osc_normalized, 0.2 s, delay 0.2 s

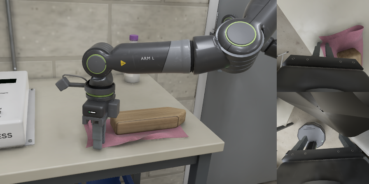R 324 -235 855, 0 0 -100, 0 -100 0, 110. L 464 595 834, 1 0 -100, 29 -96 1, 17. Camera 129 1100 1207, 40 -84 -37, -89 -44 6

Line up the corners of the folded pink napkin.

[0.000, 0.000, 0.000, 0.000, 0.000, 0.000, -1.00, -0.001, 0.001, 0.000, 0.000, 0.000, 0.000, 0.51]
